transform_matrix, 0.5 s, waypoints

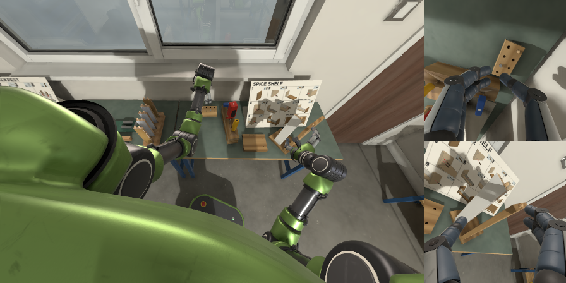R 567 -222 252, 95 1 -32, 26 -61 74, 100, tips 0 -59 146, 12 58 146, -12 57 146. L 675 315 165, -3 -10 -100, 77 63 -8, 14, tips 0 16 146, 12 -15 147, -12 -15 146. Base. Camera 93 26 831, 43 19 -88, 40 -92 0
right matrix: 0.193 0.259 0.946 0.567 0.789 -0.615 0.008 -0.222 0.584 0.745 -0.323 0.252; gripper: 0.100; thumb: 0.000 -0.059 0.146; index: 0.012 0.058 0.146; middle: -0.012 0.057 0.146
left matrix: -0.638 0.770 -0.025 0.675 0.768 0.633 -0.096 0.315 -0.058 -0.081 -0.995 0.165; gripper: 0.014; thumb: 0.000 0.016 0.146; index: 0.012 -0.015 0.147; middle: -0.012 -0.015 0.146
base: 0.000 0.000 0.000

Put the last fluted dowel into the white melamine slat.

right matrix: 0.195 0.263 0.945 0.567 0.791 -0.611 0.007 -0.223 0.580 0.747 -0.327 0.252; middle: -0.012 0.058 0.146
left matrix: -0.711 0.703 -0.015 0.698 0.700 0.706 -0.106 0.377 -0.064 -0.086 -0.994 0.087; gripper: 0.015; thumb: 0.000 0.017 0.146; index: 0.012 -0.015 0.146
